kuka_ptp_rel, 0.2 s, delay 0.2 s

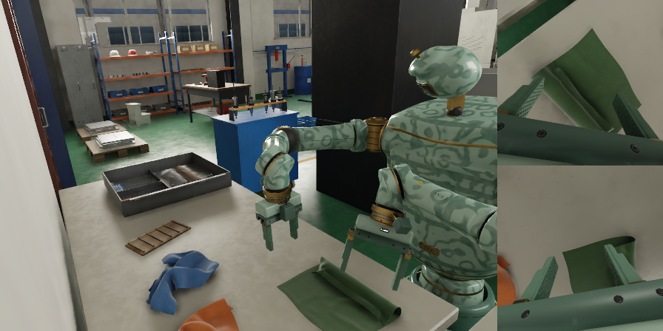R joints 106 30 -87 84 -126 118 105, 571 -155 110, -6 0 -100, -100 0 6, 68. L joints 99 22 -86 119 105 -123 -4, 492 56 95, 42 5 -91, 60 -77 23, 100. Torso joints 212. Base. Camera 1004 447 570, -47 -82 -32, -85 52 -7

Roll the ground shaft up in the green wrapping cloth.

R: PTP_REL {A1 -0.20, A2 0.43, A3 0.32, A4 0.71, A5 -0.71, A6 -1.00, A7 0.73}
L: PTP_REL {A1 -1.08, A2 -0.63, A3 -1.20, A4 2.55, A5 -5.34, A6 -0.96, A7 -2.37}
